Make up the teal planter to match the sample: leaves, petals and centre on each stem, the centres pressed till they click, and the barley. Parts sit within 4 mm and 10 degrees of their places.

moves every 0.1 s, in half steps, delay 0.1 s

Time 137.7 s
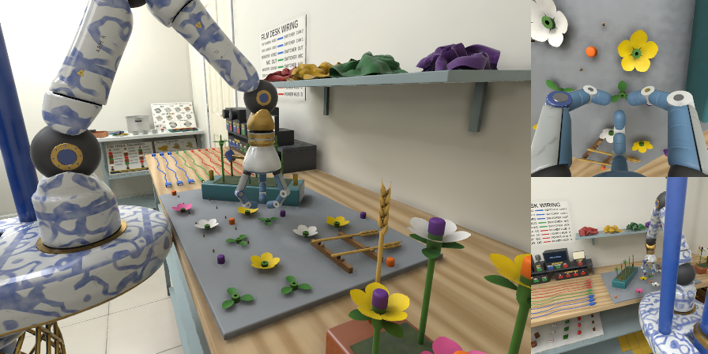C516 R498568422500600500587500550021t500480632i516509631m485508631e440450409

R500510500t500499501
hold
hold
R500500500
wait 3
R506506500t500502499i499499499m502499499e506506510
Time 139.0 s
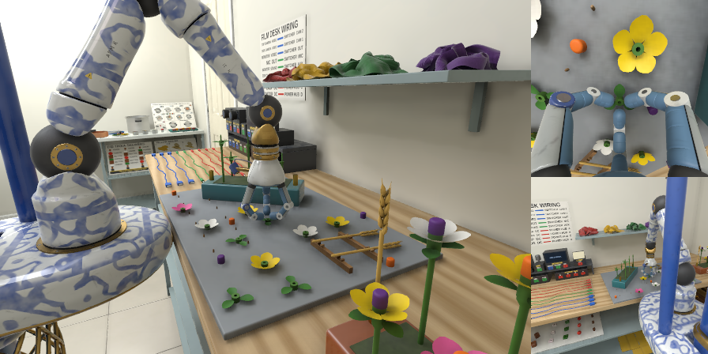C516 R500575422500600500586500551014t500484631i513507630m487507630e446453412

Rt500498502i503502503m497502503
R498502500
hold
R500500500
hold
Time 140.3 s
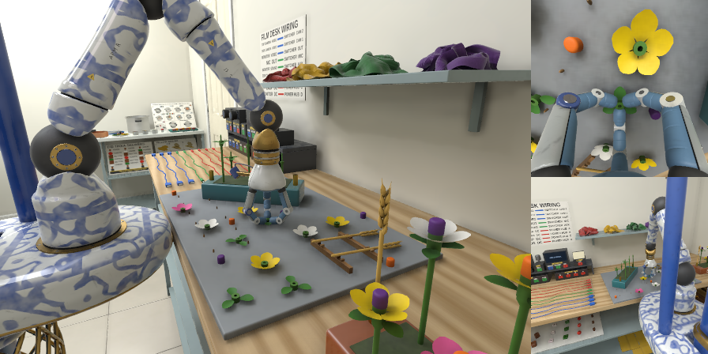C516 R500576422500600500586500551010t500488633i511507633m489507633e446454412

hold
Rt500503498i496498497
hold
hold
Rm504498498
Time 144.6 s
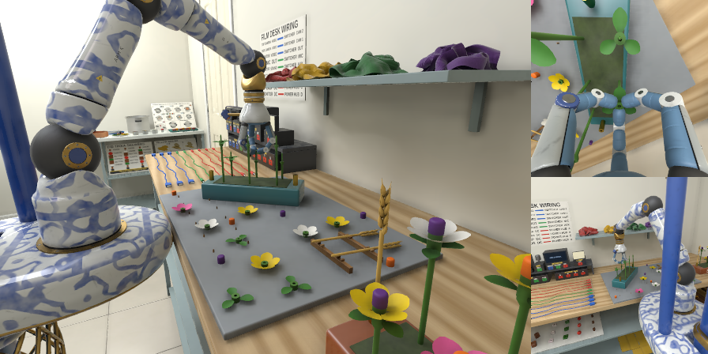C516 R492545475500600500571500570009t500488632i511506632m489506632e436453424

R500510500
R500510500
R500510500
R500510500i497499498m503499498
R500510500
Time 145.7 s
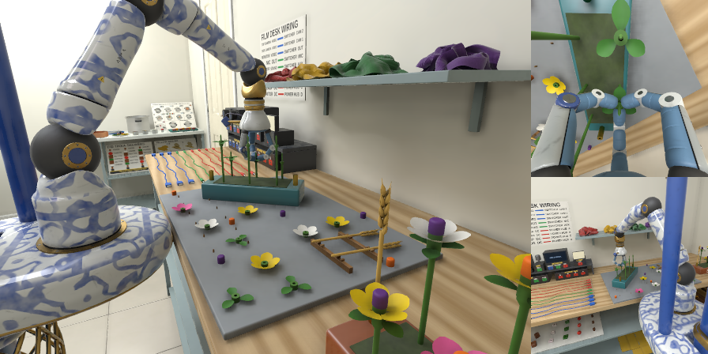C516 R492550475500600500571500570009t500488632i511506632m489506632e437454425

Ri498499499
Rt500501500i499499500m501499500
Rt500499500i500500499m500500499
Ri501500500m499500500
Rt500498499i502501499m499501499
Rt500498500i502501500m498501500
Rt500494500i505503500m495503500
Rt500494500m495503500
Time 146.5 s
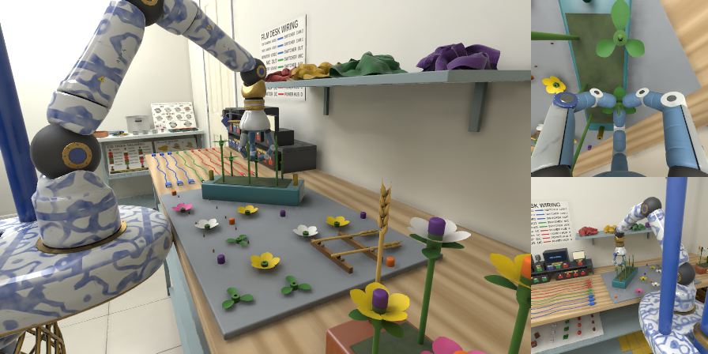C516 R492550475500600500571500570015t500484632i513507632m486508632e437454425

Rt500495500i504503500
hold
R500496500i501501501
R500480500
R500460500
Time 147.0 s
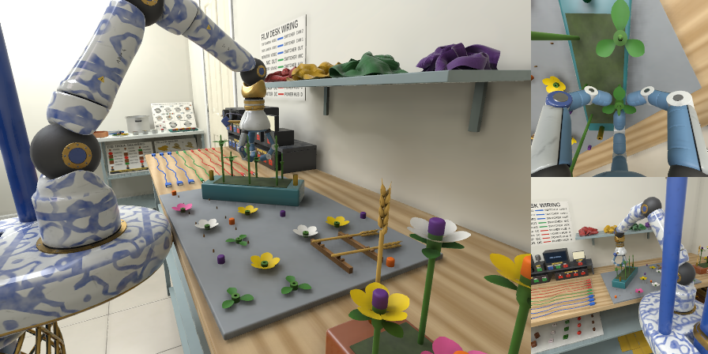C516 R492549475500600500571500570025t500480632i517510632m483510632e437454425

R500434496500496500500
R500414490500494500500
R498406474500494500500
R495414456500494500500
R493438432500492502500
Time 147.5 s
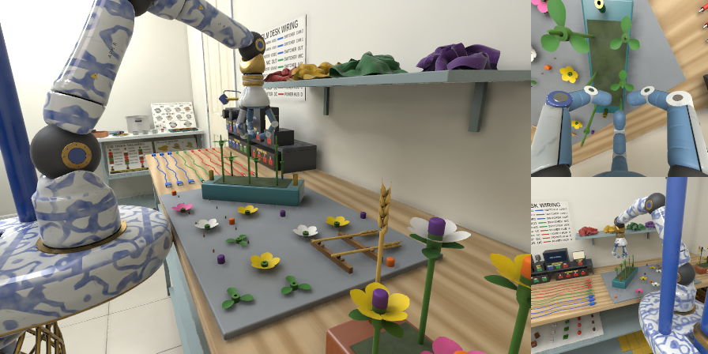C516 R491526470501600501568499574025t500479632i517510633m483510632e431448417

R491468412498490502500
R489498402498488502500
R487518400498488500500
R489534404498490500500
R489544408500490502500
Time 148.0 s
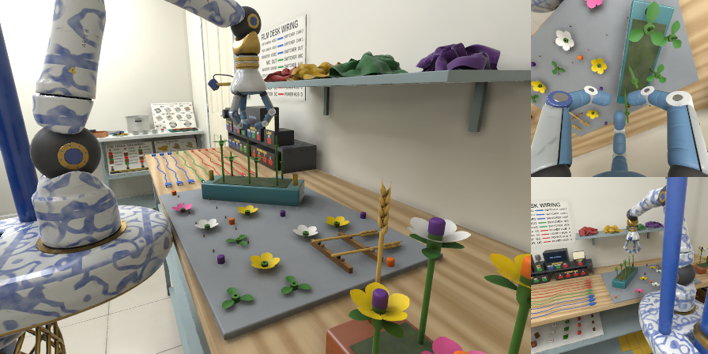C516 R489525447501600500560499580025t500479632i517510633m483510632e421443403

R491550410500488502500
R489552412498488500500
R489556414498488500500
R489558416498488500500
R491562420498490500500
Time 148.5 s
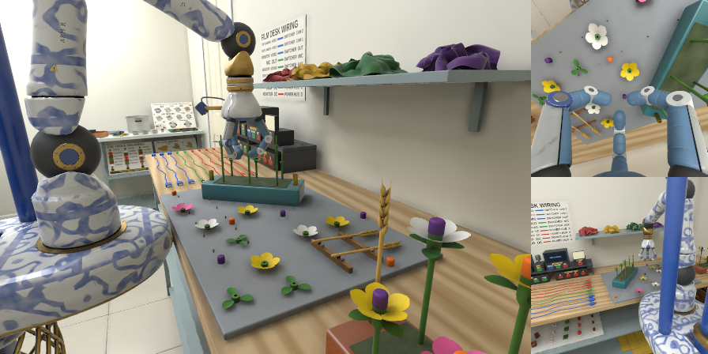C516 R486540422500600501551499586025t500479632i517510633m483510632e418442396

R491564422500490500500
R491566424500492500500
R491568430498492500500
R491564444498494500500
R493558458498496500500
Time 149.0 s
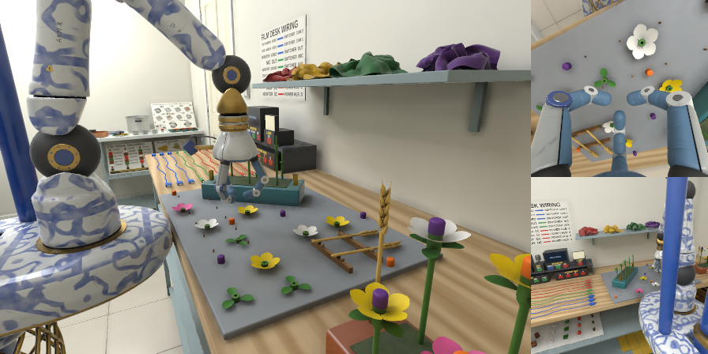C516 R484560400500600501543500590025t500479632i517510633m482510632e424443396

R498546474
R498536490e528508516
R498526498
R500516500
R500508500
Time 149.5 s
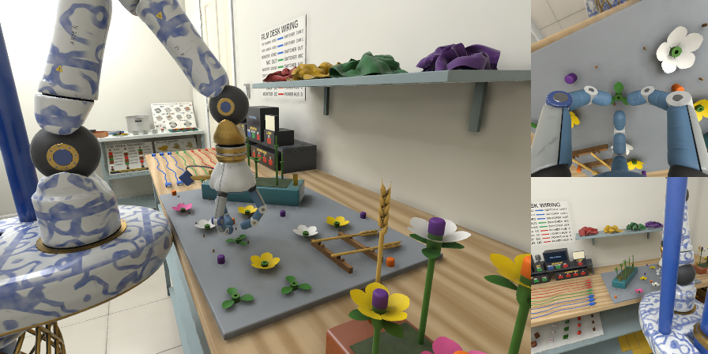C516 R483569397500600500542500591025t500479632i517510633m482510632e432445399

hold
R500500500
hold
hold
hold
R506508500t500501500i499499499m501500500
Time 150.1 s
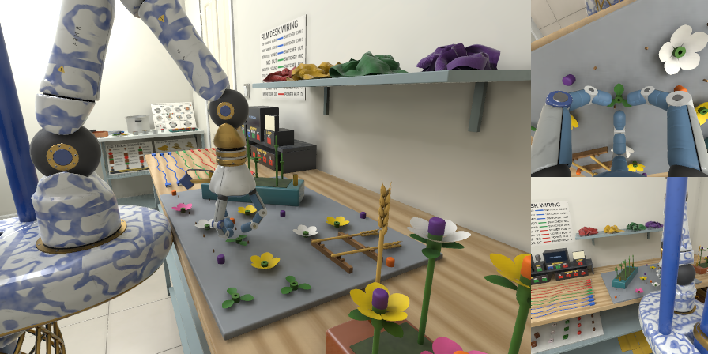C516 R483570397500600500542500591025t500479632i517510633m482510632e432445399

R510516500500502500500t500503499i496498498m503498499
R510520500t500501500i499499499m500499500
R506520498502504498500t500502500i497498499m503498499
R502516498t500501501i500500501m500500501
R500510500500500500500t500501500i499499500m502499500
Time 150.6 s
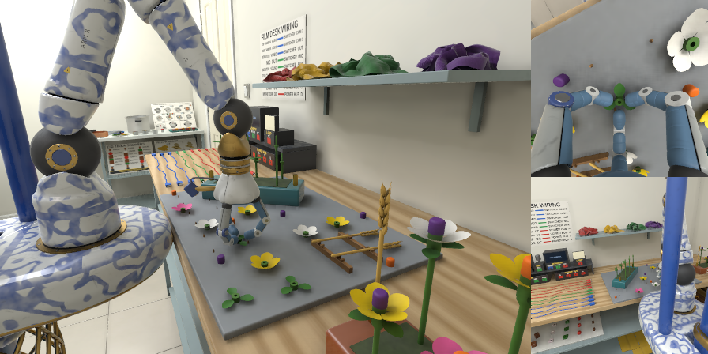C516 R486575397500600501544499590019t500482632i515508632m485509632e437447401

R500506502t500500501i501501501m500500501
hold
hold
hold
Rt500505499i496498500m504498500
hold
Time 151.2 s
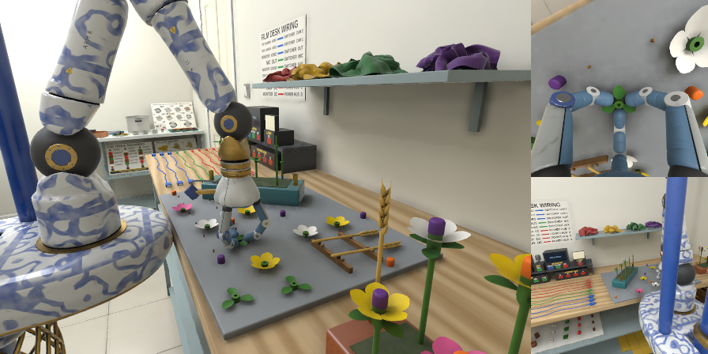C516 R486576397500600500544500590018t500483633i515509632m486508632e438448401

Rt500505500m504498500
Rt500504500i496497500m504497500
Rt500504500i496497500m504497500
Rt500500499i499499499m501499499
Rt500501498i497498497m503498497
hold
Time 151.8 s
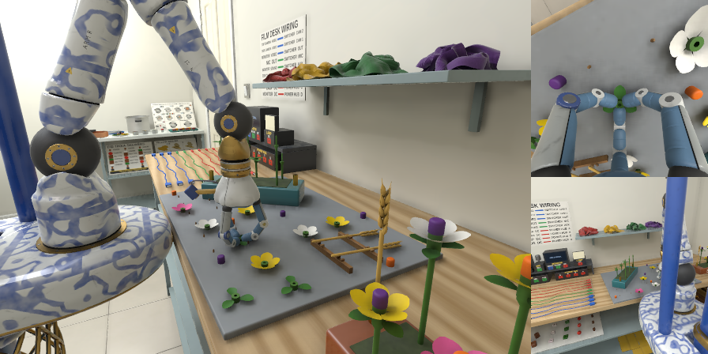C516 R486576397500600500544500590010t500487632i511506633m489506633e438448401

hold
Rt500502499i497499498
hold
Rt500502499
Rm503499498
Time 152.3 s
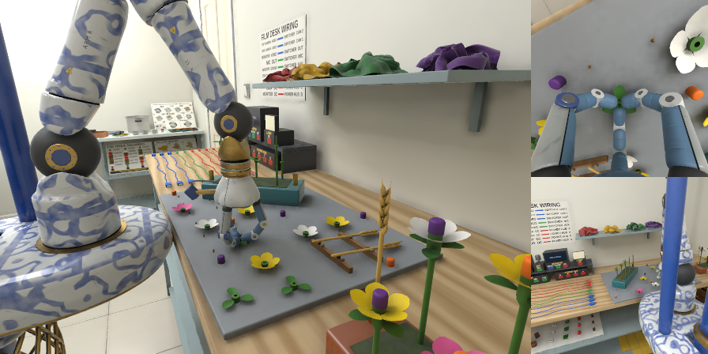C516 R486576397500600500544500590008t500488632i510506632m490505632e438448401

hold
R500490500
R500470502i497498498
R504446512500502500500
R512428530500506500500
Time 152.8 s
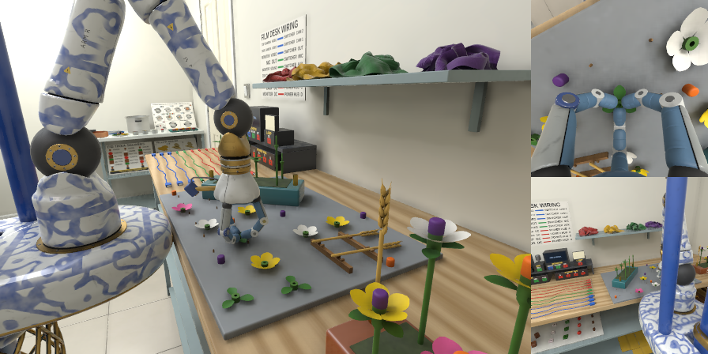C516 R486569398500600500544500590008t500488632i510506632m490506632e433445400

R519418546500508500500
R523416558500508500500
R525420564500510500500
R527422568500510502500
R527426574500512502500
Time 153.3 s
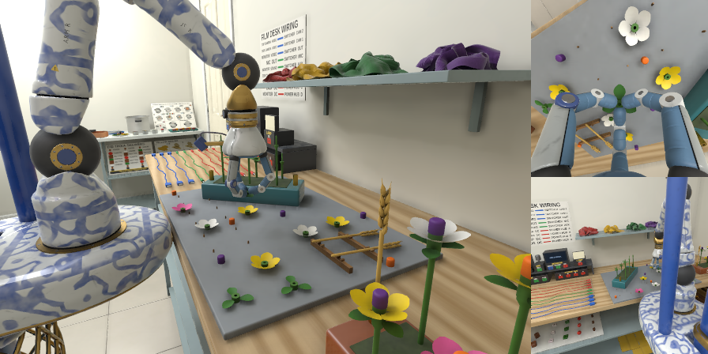C516 R491549412501600500551500586008t500488632i510506632m490506632e423443399

R529430578500512500500
R529436582500512500500
R531442584502514500500
R533448588502514500500m502498499
R535454594502512500500
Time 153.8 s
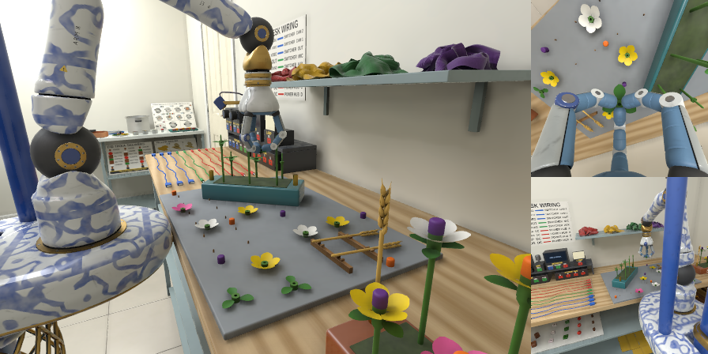C516 R498531433501600500561500579008t500487632i510506632m490506632e427445405

R535464596500512500500
R535476598500512500500
R533496598504510496500
R533518596508510488500
R527540580508508486500
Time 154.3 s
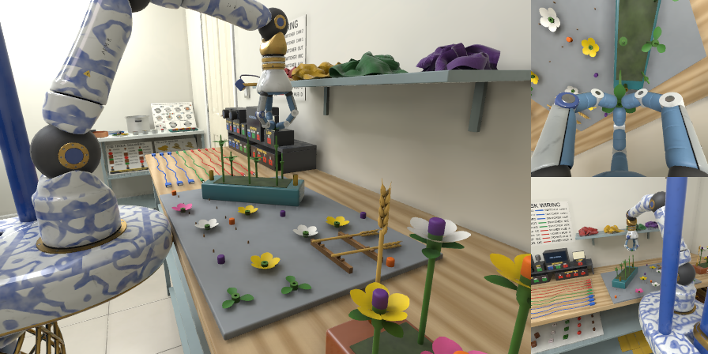C516 R507525459502600500569498572008t500487632i510506632m490506632e437452419

R519558556504506492500e514522538
R510560532502504500500e516524534
R506548512500502506500
R502534502498500508500
R500520500498500508500
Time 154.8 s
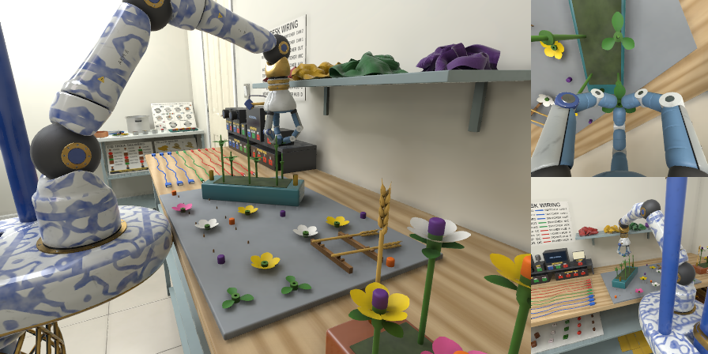C516 R511538470504600502572496569008t500487632i510506632m490506632e443458427

R500510502498500504500
R500506500
Ri498499499m503498498
hold
Ri499500500m502498499
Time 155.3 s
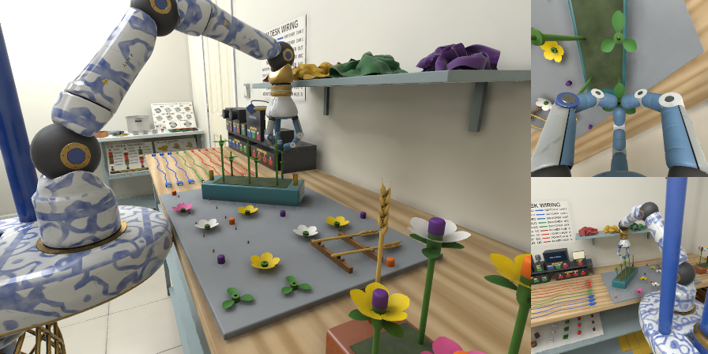C516 R511540470501600500572499569008t500488632i510506631m490505632e444459428

hold
R500500500500500502500
Rm502499498
hold
R500500500500498500500
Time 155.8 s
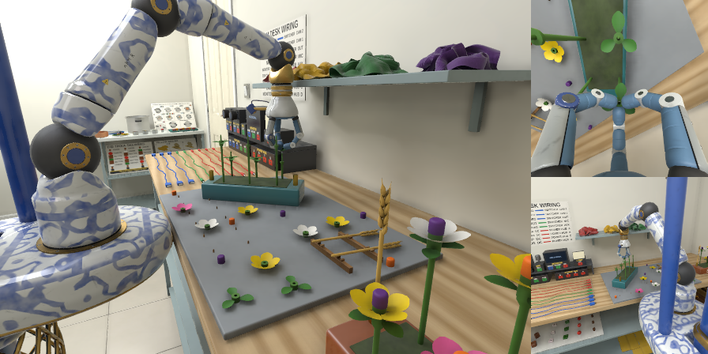C516 R511540470500600500572500569008t500488632i510506632m490505632e444459428

R498504500500492500500
R498508500500492500500i498499499m503499499
R498508500
R500510500
R500510500m503499498
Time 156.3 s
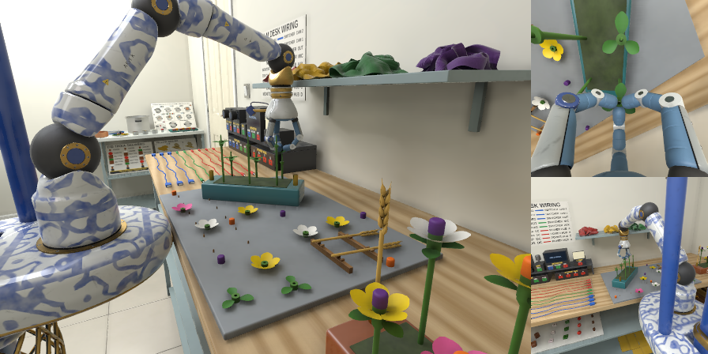C516 R511542470500600500569500572008t500488632i510506632m490505632e445459428

R500510500
R500512500i498498498
R500512500
R498512500
R498512500
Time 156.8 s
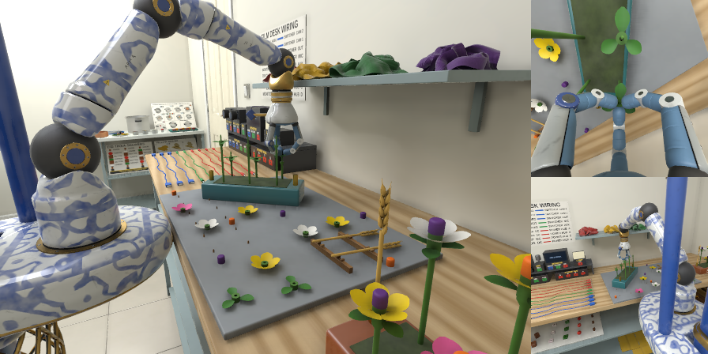C516 R511545470500600500569500572008t500488632i510506632m490505632e445460428

R498512500
R498510500m504498497
R500510500
R500508500
hold
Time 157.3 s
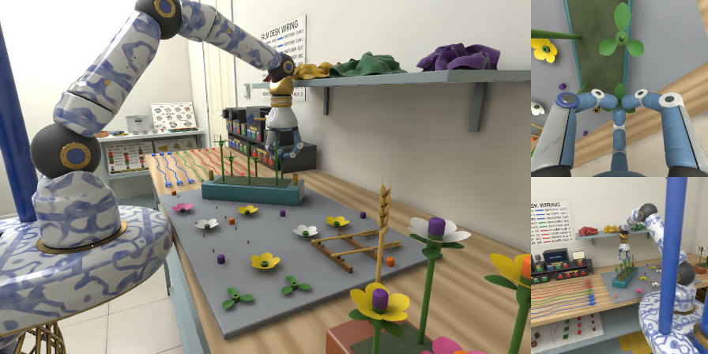C516 R511548470500600500569500572008t500488632i510506632m490506632e446460429

hold
R500502500t500501500i499499500m502499499
Rt500501500i499500500m501500500
Rt500499500i501500500m499500500
Rt500498500i502501500m498501500
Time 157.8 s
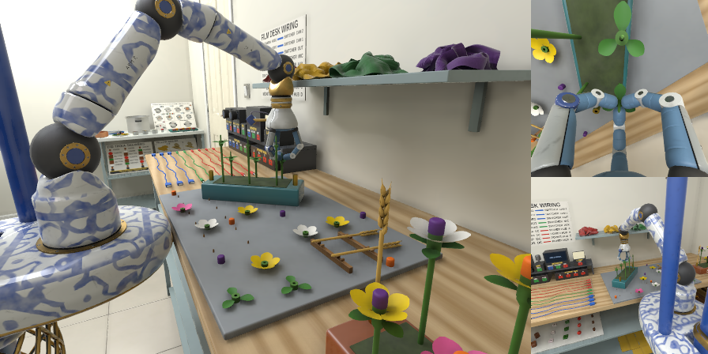C516 R511548470500600500569500572008t500488632i510506632m490506632e446460429

Rt500497500i503501500m497501500
Rt500496500i503502500m497502500
Rt500494500i505503500m494504500
Rt500495501i505503501
Rt500496501
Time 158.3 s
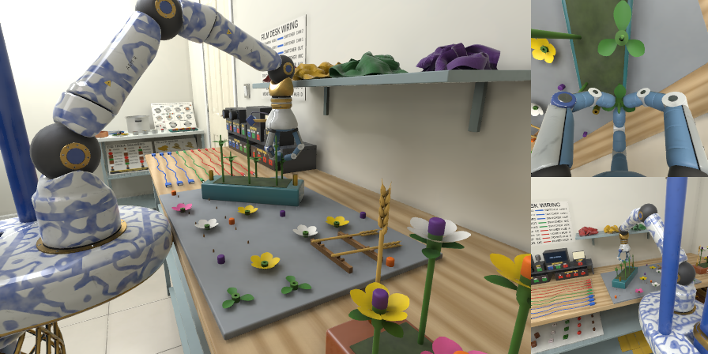C516 R511549470500600500569500572019t500482632i514509632m485508632e446460429

Rm498501501
R500490500500500498500
R500470500
R498446496502502494500
R498420490506508486500
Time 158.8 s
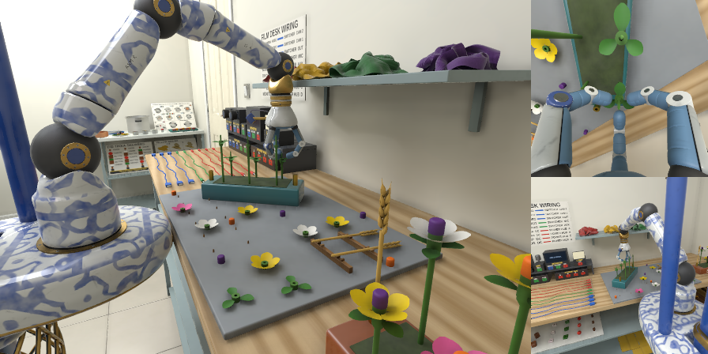C516 R511544470502600501569499572025t500480632i517510632m482510633e443458427

R498408476506514490500
R499410454500516504500
R503430434496518512500
R501454414496522510500
R499476398496524508500
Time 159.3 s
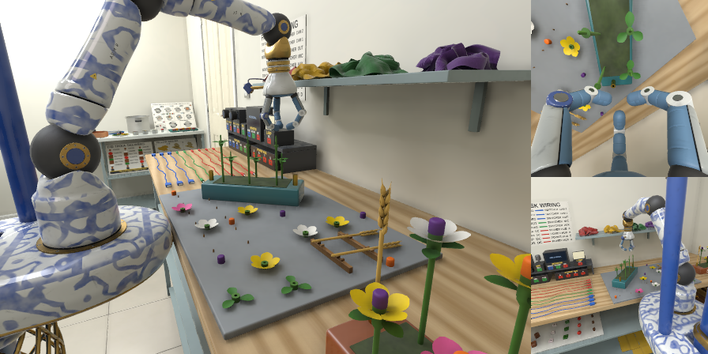C516 R511523458503600502579497561025t500480633i517510633m482510633e437451417

R499498394498526504500
R499514396498526502500
R497520396498528502500
R497526398498528502500
R499534398498530500500
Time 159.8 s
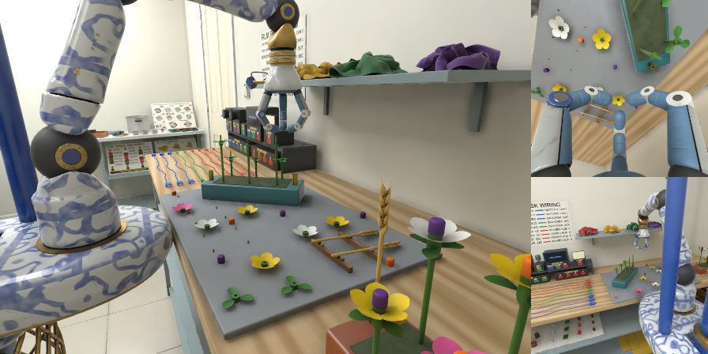C516 R510525426500600501593500537025t500480633i517510633m482510633e433447407

R499538400498530500500
R497540402498530500500
R497542404500528500500
R497544404500528500500
R499546406498528500500
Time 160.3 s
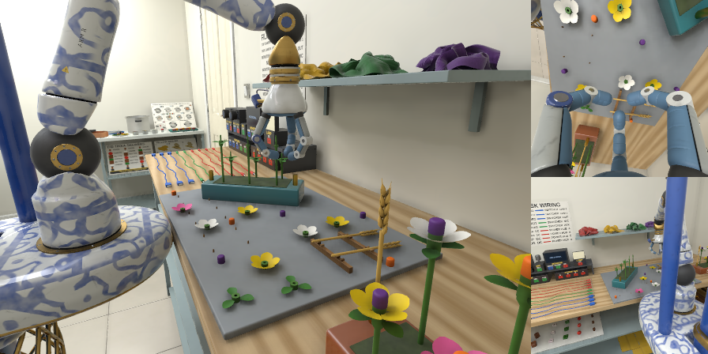C516 R510537399500600501600500510025t500480633i517510633m482510633e434446401

R499550406498528500500
R497552408498526500500
R497554408498524498500e536514496
R497556412498522498500
R497558414498520500500
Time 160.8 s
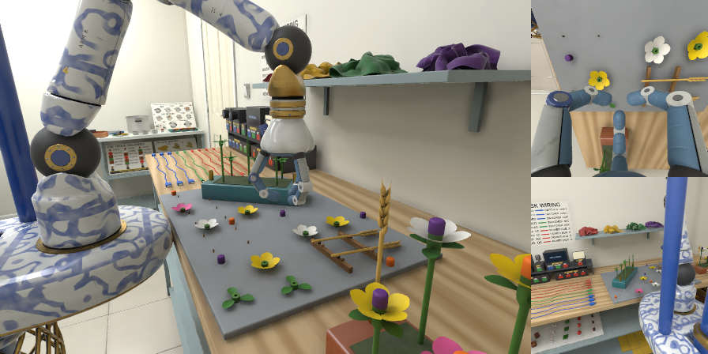C516 R510550376500600500599500487025t500480633i517510633m482510633e443450399

R499558420500518500500
R499558432500514498500
R497552452498510498500
R498544474498506500500
R500534488
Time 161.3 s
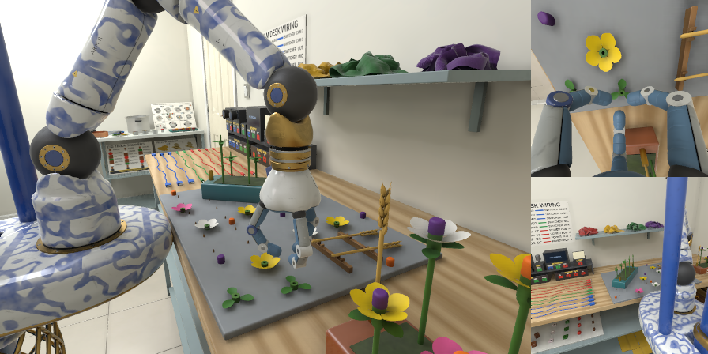C516 R509566358500600500597500474025t500480633i517510633m482510633e455456394

R500524496
R500514500
hold
R500502500
hold
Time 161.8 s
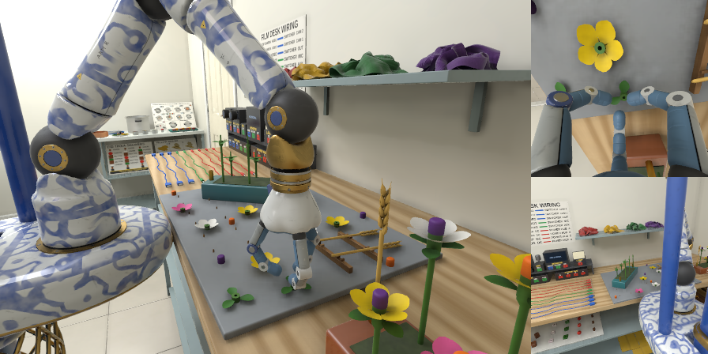C516 R510570357500600500596500474025t500480633i517510633m482510633e457458394

hold
hold
R504506500500502500500t500501499i499499499m502499499
R508514502t500503499i496498498m504498498
R510520502502502498500t500501500i499499500m501499500
R506520500t500503499i497498498m503498498
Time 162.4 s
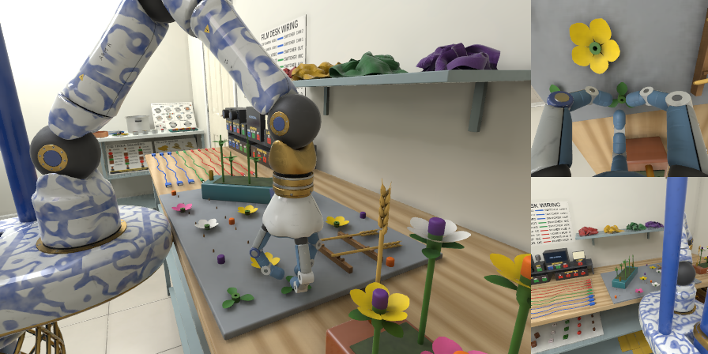C516 R511573358500600500596500472020t500482632i515509631m484509632e459459393

R502516498i498499499
R502510500t500500501i500500501m501500500
Rt500501500i498499500m502499500
Rt500499501i502501502m499501502
R498500500
Ri502501501m498501501
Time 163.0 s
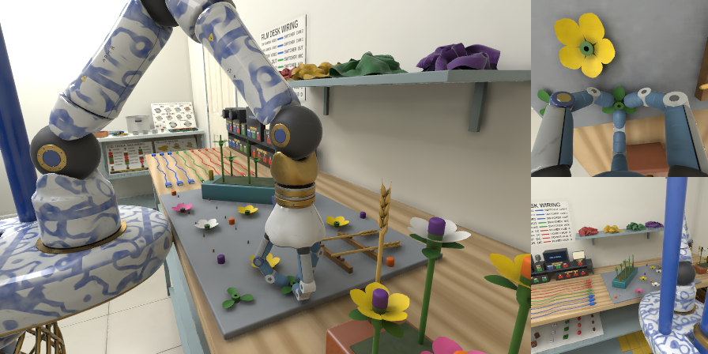C516 R511576357500600500596500472017t500483632i514508632m486508632e461461393

R500500500
hold
Rt500503500i498499500m502499500
Rt500505500i496498500m504498500
hold
Rt500504500i496497500m504498500
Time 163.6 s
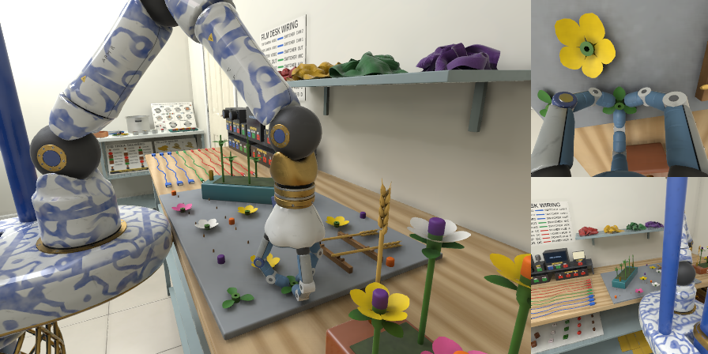C516 R511576357501600500596500472012t500487632i512507633m488507633e461461393

Rt500504500i496497500m504498500
Rt500499500i498499500m502499500
Rt500501499i497499498m503498498
Rt500502498i496498497m503498497
Ri497498497
Ri497498498m503498498
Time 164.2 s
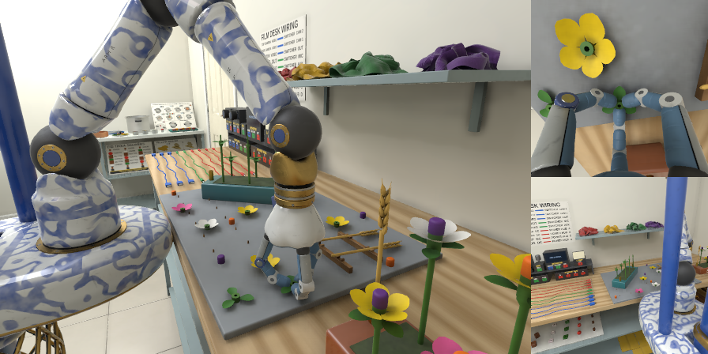C516 R511576357501600500596500472008t500488632i510506632m490506632e461461393

hold
hold
R500496500
R500480500500502500500m504498498
R498460504500504500500
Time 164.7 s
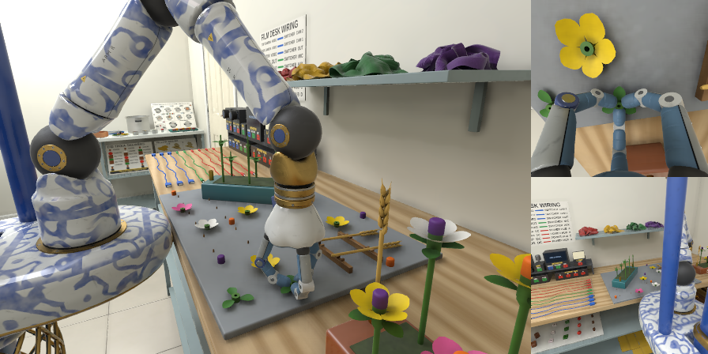C516 R511575357500600501596500472009t500487632i510506632m489506632e460460393

R494438522500508500500
R493426540500512500500
R487426558498516502500
R485430570500520502500
R483438578500524500500
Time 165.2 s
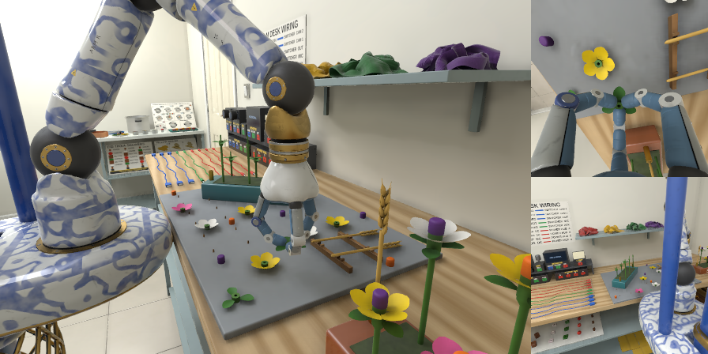C516 R509557368501600500592499461009t500487632i510506632m489506633e445451399

R481442584500526502500
R481446588500528502500
R481450588500530502500
R481454588500530502500
R481454588500530500500
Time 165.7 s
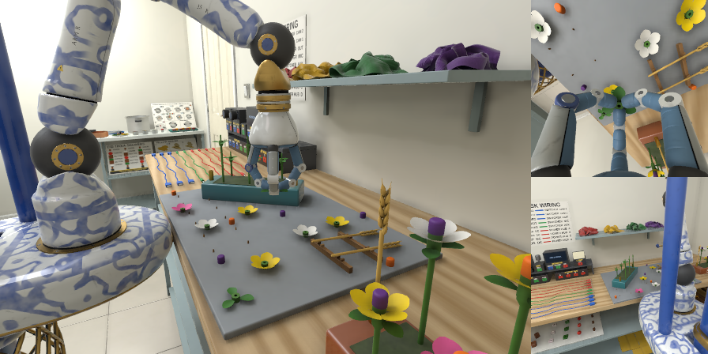C516 R503542391501600499579499439009t500487632i511506632m489506633e429445402

R481456590502532500500
R479458592502532500500
R479460592500530500500
R479462592500530502500
R481464592502530502500
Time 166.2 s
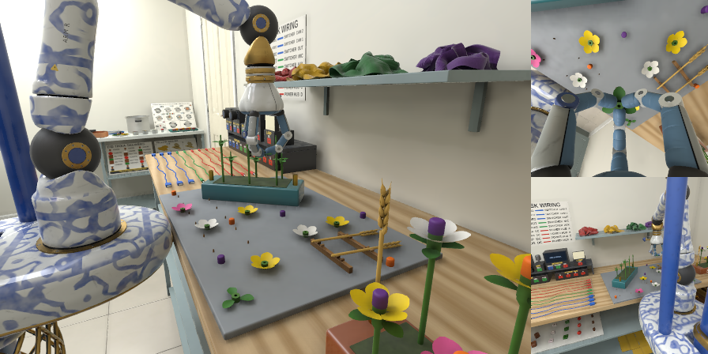C516 R497530416501600499558499418009t500487632i511506632m489506633e421443401

R481466592502530500500
R479466594500528500500
R479470594500524500500
R479474594502522500500
R479478592502520500500
